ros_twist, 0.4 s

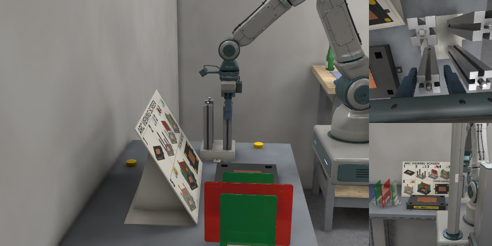R 487 13 164, 0 0 -100, -4 -100 0, 46. Base. Camera 495 1586 619, 9 -95 -30, -100 -9 -2

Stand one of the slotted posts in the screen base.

twist: {linear: {x: 0.003, y: 0.005, z: 0.001}, angular: {x: -0.01, y: 0.00, z: 0.00}}
gripper: {position: 0.020}
cmd_vel: {linear: {x: 0.000, y: 0.000}, angular: {z: 0.000}}
